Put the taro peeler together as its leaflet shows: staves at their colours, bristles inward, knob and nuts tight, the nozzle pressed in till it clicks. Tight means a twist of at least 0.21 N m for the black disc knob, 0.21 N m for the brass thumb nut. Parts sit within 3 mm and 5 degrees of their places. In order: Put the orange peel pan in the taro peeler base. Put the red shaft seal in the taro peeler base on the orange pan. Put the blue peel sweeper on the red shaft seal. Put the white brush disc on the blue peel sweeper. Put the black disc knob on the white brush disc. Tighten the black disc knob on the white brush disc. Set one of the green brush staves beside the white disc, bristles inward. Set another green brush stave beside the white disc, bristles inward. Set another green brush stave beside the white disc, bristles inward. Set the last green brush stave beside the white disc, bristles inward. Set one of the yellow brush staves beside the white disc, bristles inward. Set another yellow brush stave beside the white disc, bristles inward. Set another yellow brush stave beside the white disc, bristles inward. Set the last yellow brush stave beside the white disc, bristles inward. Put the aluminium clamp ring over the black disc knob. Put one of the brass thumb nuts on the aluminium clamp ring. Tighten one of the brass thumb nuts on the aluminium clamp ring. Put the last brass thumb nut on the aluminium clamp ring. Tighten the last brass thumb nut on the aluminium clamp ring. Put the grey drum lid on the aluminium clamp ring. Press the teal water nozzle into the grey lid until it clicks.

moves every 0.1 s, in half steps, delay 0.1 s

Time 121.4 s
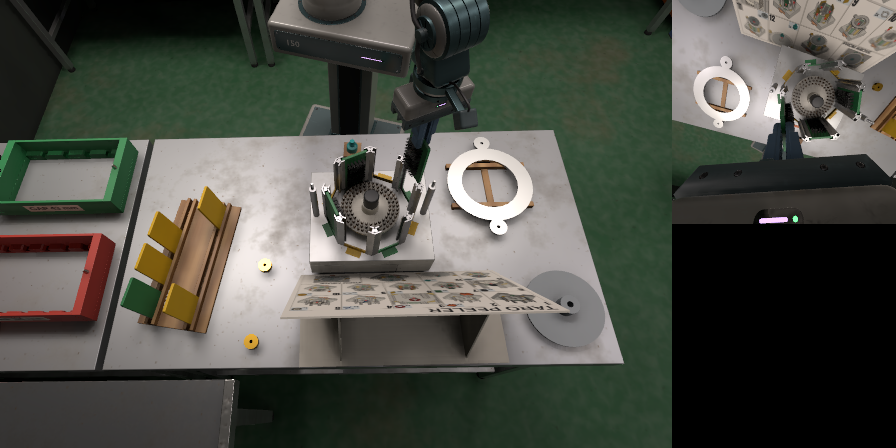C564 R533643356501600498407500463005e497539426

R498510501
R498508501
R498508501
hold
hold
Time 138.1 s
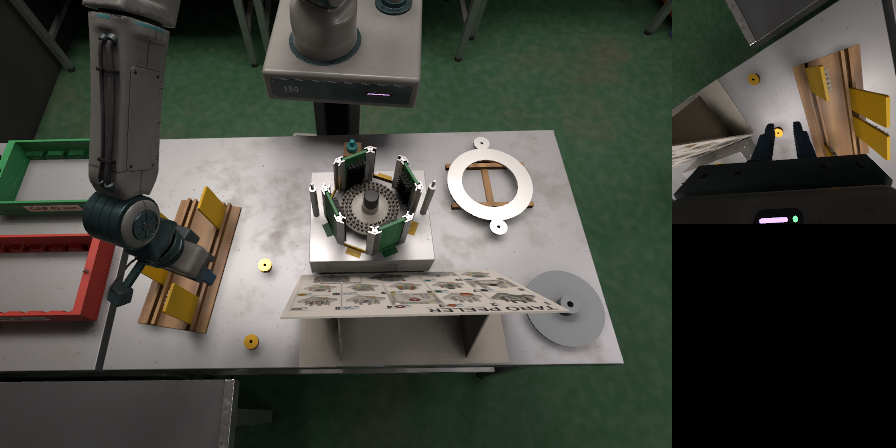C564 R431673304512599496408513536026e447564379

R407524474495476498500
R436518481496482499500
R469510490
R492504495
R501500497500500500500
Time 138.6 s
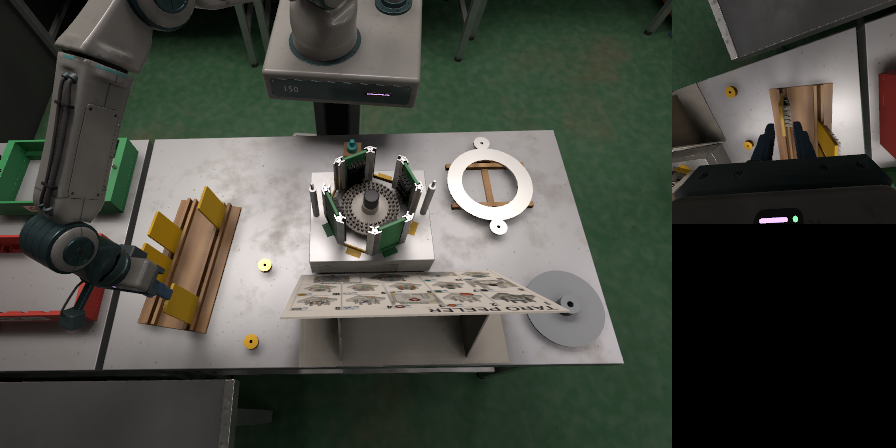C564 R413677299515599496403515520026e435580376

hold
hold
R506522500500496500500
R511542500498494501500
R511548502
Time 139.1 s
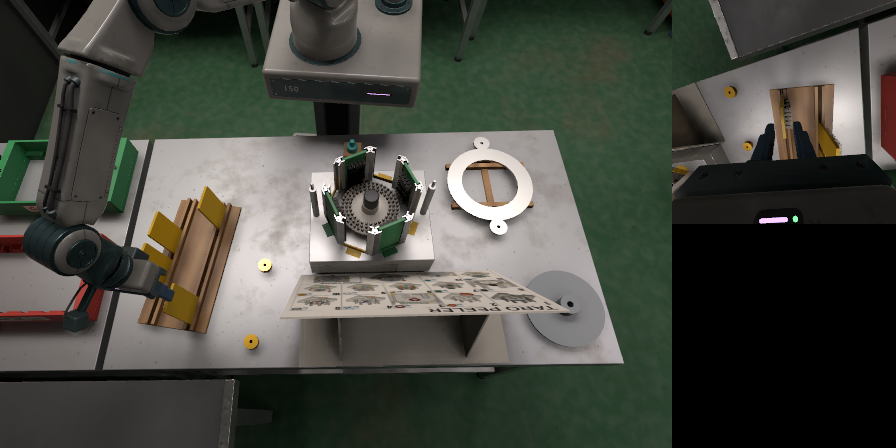C564 R414680299515599496403515518026e435581375

R508534504
R503518503
R500508500
hold
hold
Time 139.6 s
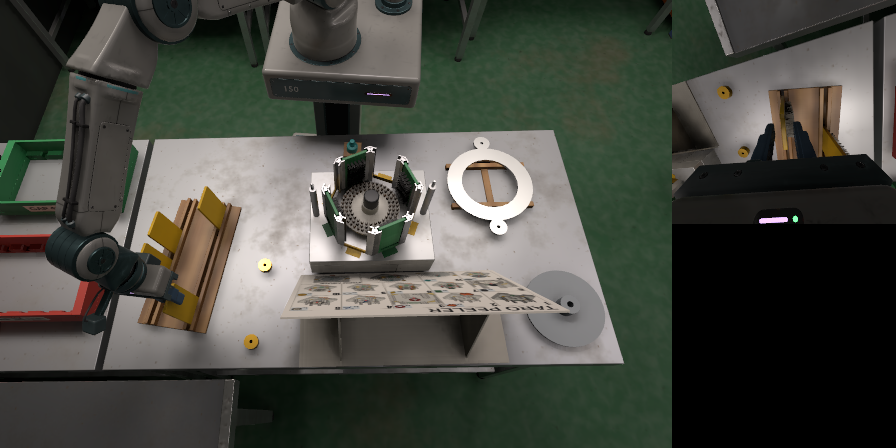C564 R415686299515599495403515517026e434584374

R502500499500500500474
hold
hold
hold
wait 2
R496470499e495490508
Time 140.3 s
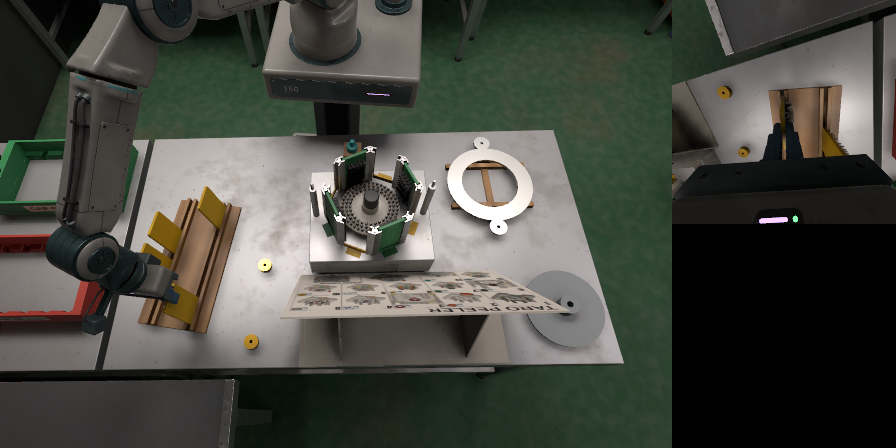C564 R415686299514599495403515517005e434584374

R494436500
R514412510501500502500
R545410520501502502500
R572414527501504502500
R586422532503504501500
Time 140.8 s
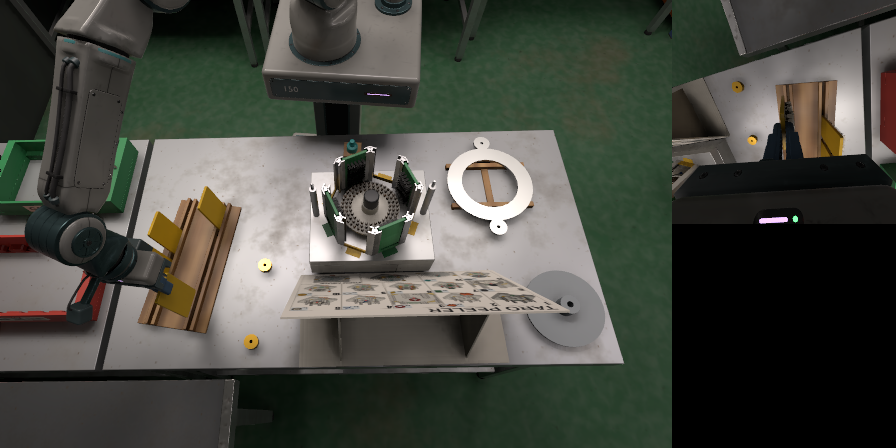C564 R419671301513599495403514518005e437573379

R596432535503504503500
R603440537503506503500
R609444535501508504500
R612446532501506504500
R612450532501506504500
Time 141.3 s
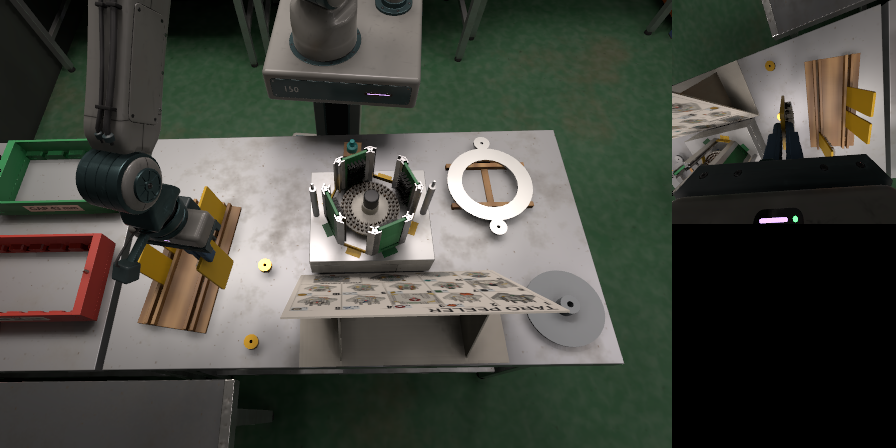C564 R443654310510599496403511523005e453551388

R611452536503506503500
R613452540503506503500
R615454541501506504500
R621462541501506504500
R623468540501508504500
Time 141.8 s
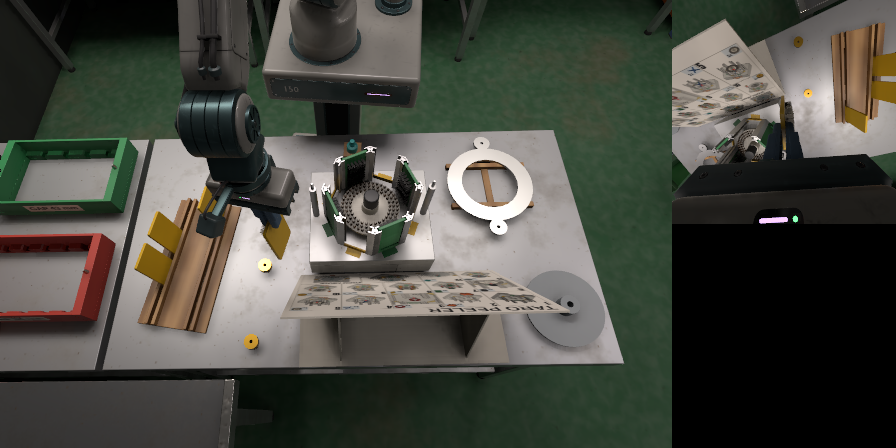C564 R472641319506600497404507528005e471538399

R621470541501508504500e547476534
R620468541501506504500
R618472544501506504500
R620480543501506504500
R621490541501506504500
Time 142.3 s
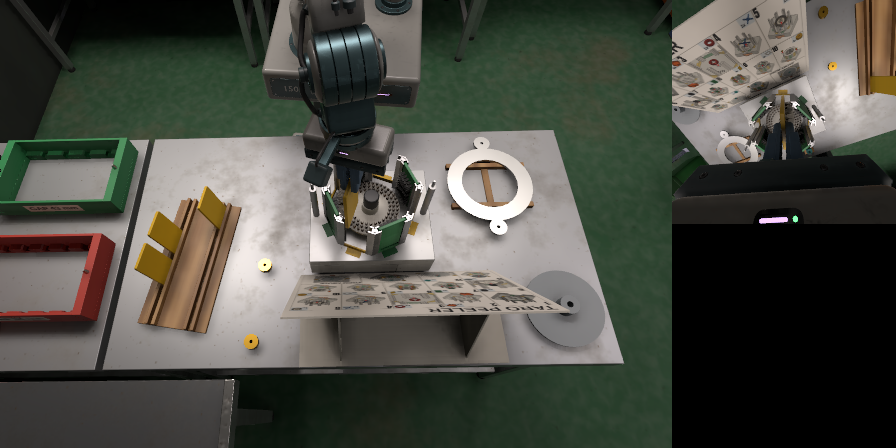C564 R504634330502600497406503534005e484532408

R617502536501506502500
R596522531501506502500
R568538524501504502500
R535544513
R512538504
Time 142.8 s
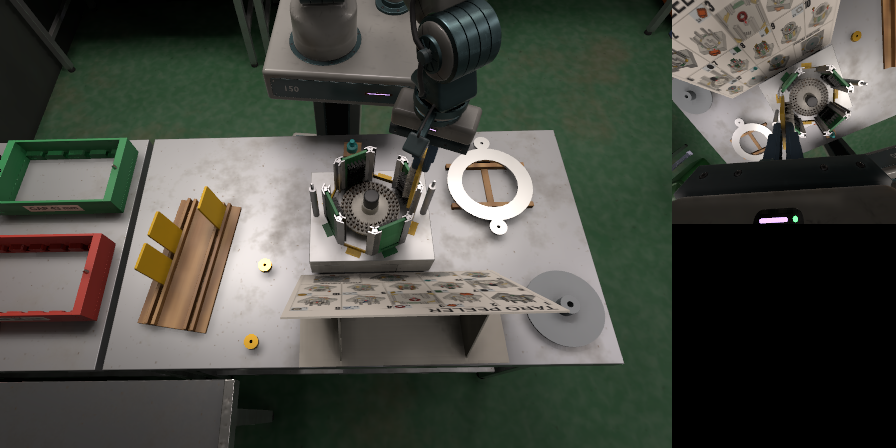C564 R530637339499600498408500539005e493532407

R501522502
R499508503
hold
hold
hold
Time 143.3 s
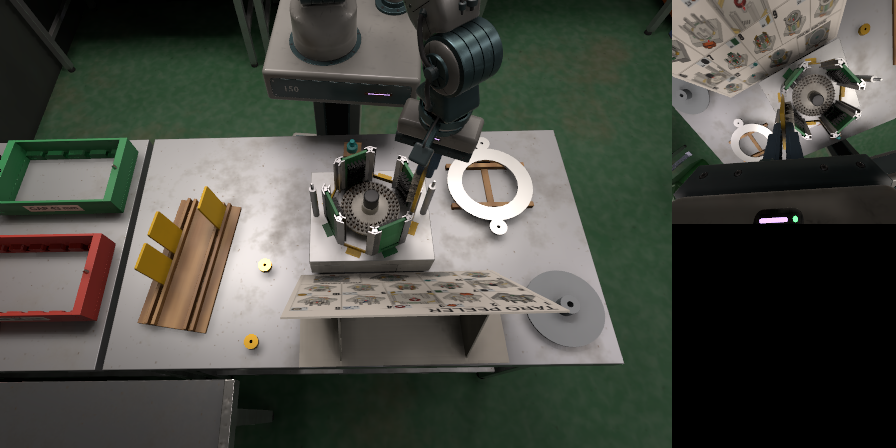C564 R532642339499600498408500539005e494533405

R500502500
R498506501
R498508501
R497508499
R500508500
R500508500
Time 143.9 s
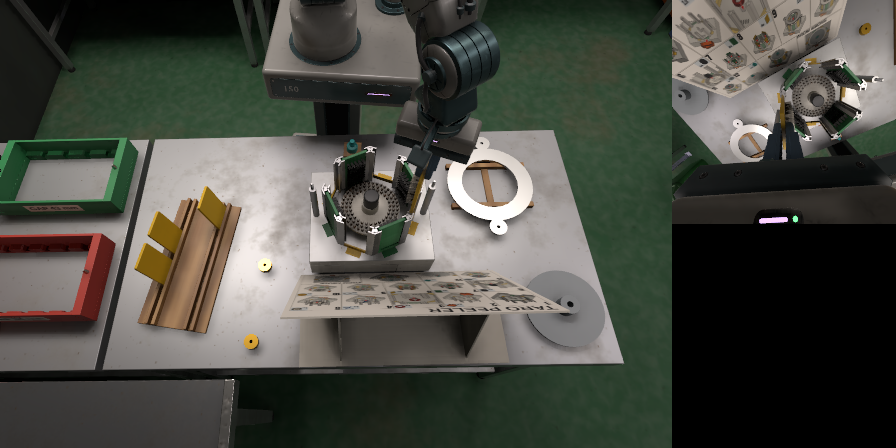C564 R531643339499600498408500539005e494533404

R501508502
R498508501
hold
hold
hold
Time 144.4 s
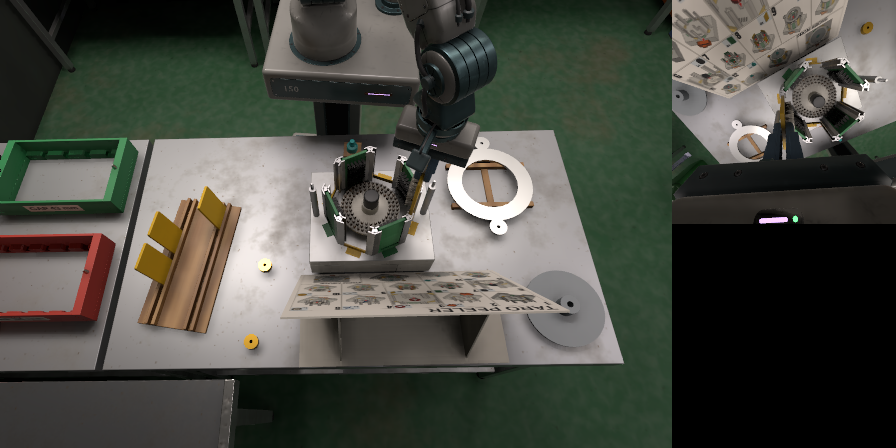C564 R531645339499600498408500539005e494534403

R500530500
R500562500
R500582500
R500582500
R501576502
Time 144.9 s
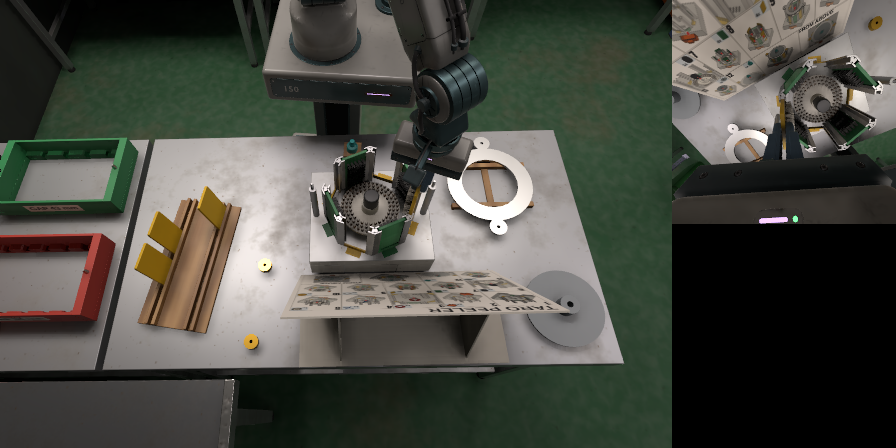C564 R531656339499600498408500539005e495537397

R502566499
R502546499
R500526500
R500512500
R500506500500500500515
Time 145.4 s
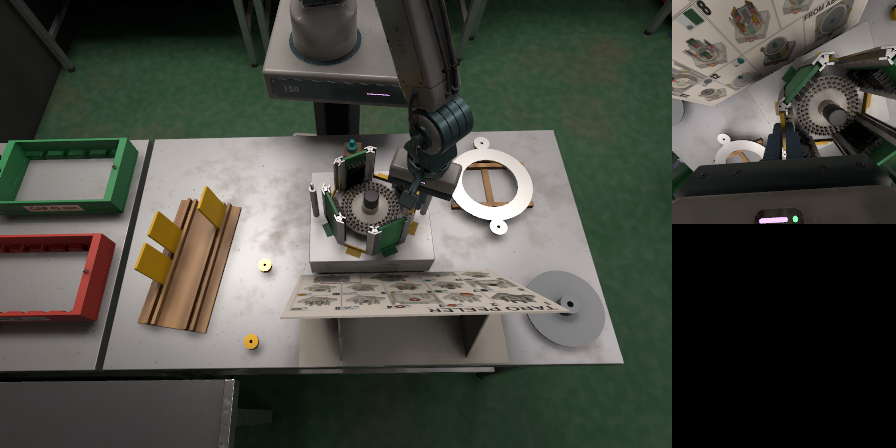C564 R532670339499600498408500539005e498543388

hold
hold
hold
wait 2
R498472501
R490446502e477476530
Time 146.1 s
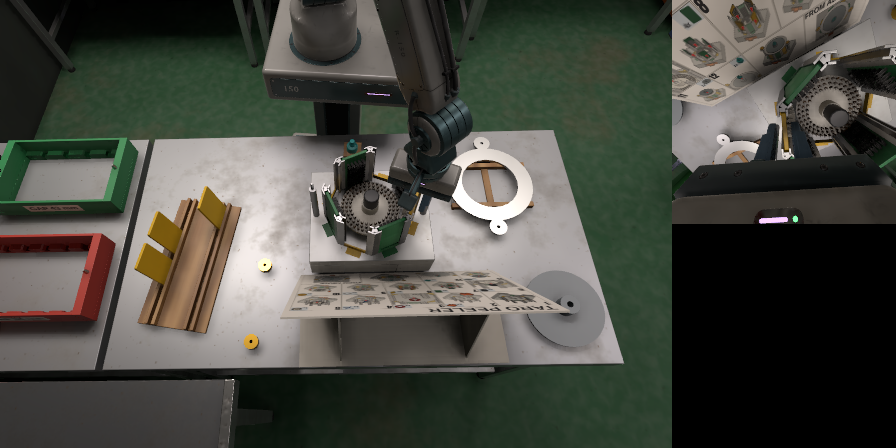C564 R532671339499600498408500539020e499544388

R463444499
R431462491499498498506
R400480483501496496500
R381488482501494496500
R368496482501494496500
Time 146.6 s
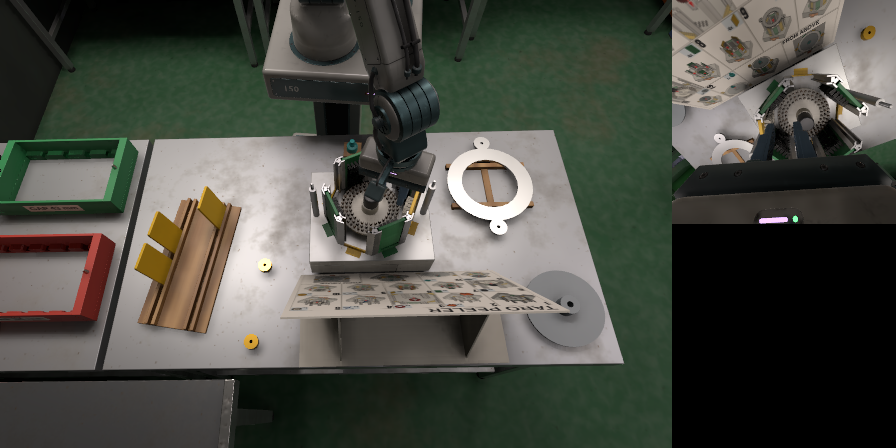C564 R516660337501600498407502538026e489538395

R364502484499494496500
R367508485499494496500
R370512488499494496500
R371516485499494496500
R370518484499494496500e423524494
